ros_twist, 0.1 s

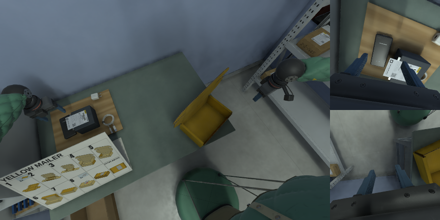R 438 -390 961, 0 0 -100, -7 100 0, 50. L 851 589 938, 0 0 -100, 6 -100 0, 84. Base. Camera 323 188 1655, 36 -15 -92, -46 -89 -3

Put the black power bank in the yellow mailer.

right_twist: {linear: {x: 0.000, y: 0.000, z: 0.000}, angular: {x: 0.00, y: 0.00, z: 0.00}}
right_gripper: {position: 0.050}
left_twist: {linear: {x: 0.017, y: 0.046, z: -0.004}, angular: {x: -0.02, y: -0.02, z: 0.00}}
left_gripper: {position: 0.087}
cmd_vel: {linear: {x: 0.000, y: 0.000}, angular: {z: 0.00}}
